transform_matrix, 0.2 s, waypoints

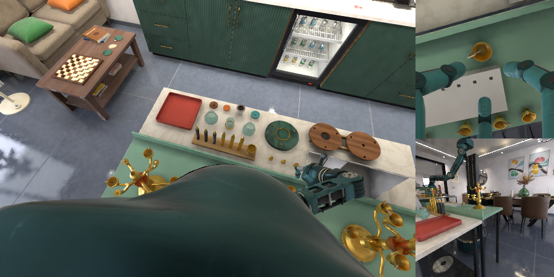R 390 -333 927, 1 -6 -100, -70 -71 4, 54, tips 0 -36 152, 31 18 153, -31 18 152. Base. Camera 91 18 1719, 44 13 -89, 28 -96 0
matrix: 0.713 -0.701 0.011 0.390 -0.699 -0.713 -0.063 -0.333 0.052 0.037 -0.998 0.927; gripper: 0.054; thumb: 0.000 -0.036 0.152; index: 0.031 0.018 0.153; middle: -0.031 0.018 0.152
base: 0.000 0.000 0.000

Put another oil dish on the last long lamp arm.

matrix: 0.663 -0.749 0.003 0.388 -0.749 -0.663 -0.009 -0.334 0.008 0.004 -1.000 0.919; gripper: 0.055; index: 0.030 0.018 0.153; middle: -0.031 0.017 0.152
